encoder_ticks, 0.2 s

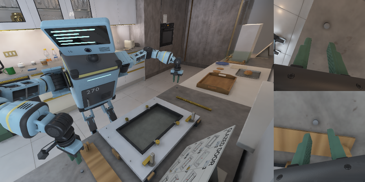R joints 140 52 -121 105 -81 73 -69, 503 -295 90, 0 0 -100, -88 -47 0, 30. L joints 84 108 -74 81 -77 75 -99, 265 739 84, 0 -1 -100, 95 32 0, 30. Torso joints 385. Base. Camera 960 -261 610, -72 51 -47, 61 79 -5
3636,2634,670,3241,1131,2880,1258,30,3001,3271,1211,2964,1175,2905,923,30,385,0,0,2048

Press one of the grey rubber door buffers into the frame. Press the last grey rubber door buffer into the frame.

3614,2624,665,3226,1121,2861,1355,30,2991,3242,1202,2910,1177,2891,956,30,385,0,0,2048
